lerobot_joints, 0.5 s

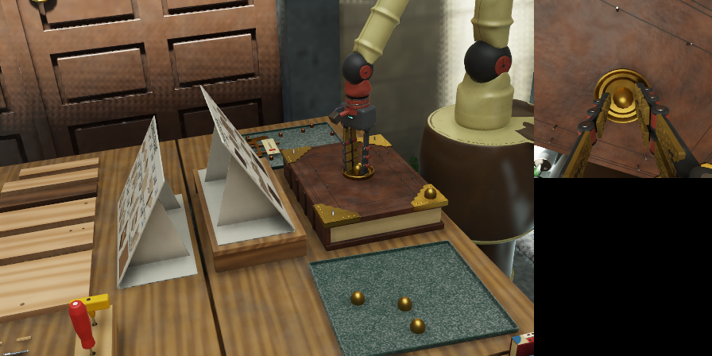R joints 1 -1 37 110 0 34 166, 463 -8 972, 0 0 -100, 23 -97 0, 36. Torso joints 259. Base. Camera 1263 1250 1720, -34 -82 -46, -91 42 -7
{"j1.pos": 1.1, "j2.pos": -0.7, "j3.pos": 36.7, "j4.pos": 109.7, "j5.pos": -0.3, "j6.pos": 34.1, "j7.pos": 166.0, "grip.pos": 27, "t1.pos": 258.7, "forward.pos": 0.0, "left.pos": 0.0, "turn_left.pos": 0.0}

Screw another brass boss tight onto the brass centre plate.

{"j1.pos": 1.1, "j2.pos": -1.2, "j3.pos": 36.5, "j4.pos": 110.0, "j5.pos": -0.1, "j6.pos": 34.4, "j7.pos": 152.0, "grip.pos": 27, "t1.pos": 258.7, "forward.pos": 0.2, "left.pos": 0.0, "turn_left.pos": 0.0}
